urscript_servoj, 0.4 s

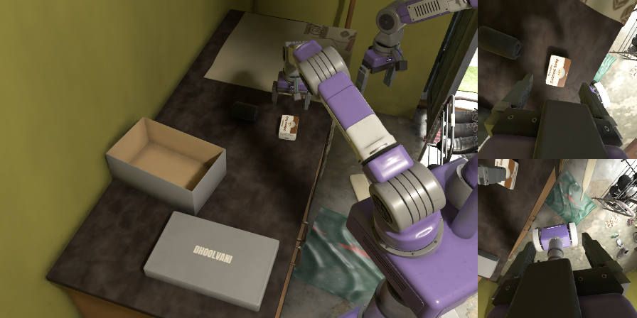R joints -34 30 -24 105 -10 52 19, 438 -96 275, 0 0 -100, 0 -100 0, 94. L joints -4 66 7 62 -29 49 -12, 621 64 131, 14 -10 -99, -58 -82 0, 94. Torso joints 280. Camera -306 718 1082, 60 -30 -74, -45 -90 0
servoj([-0.5947, 0.5257, -0.4139, 1.8413, -0.1769, 0.8989, 0.3399]) # right
rq_move(0) # right
servoj([-0.0686, 1.1476, 0.1221, 1.0874, -0.5031, 0.8590, -0.2014]) # left
rq_move(1) # left
set_torso([0.280])

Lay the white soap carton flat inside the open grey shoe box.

servoj([-0.0589, 1.2261, 0.1134, 1.0503, -0.5114, 0.8135, -0.2136]) # left
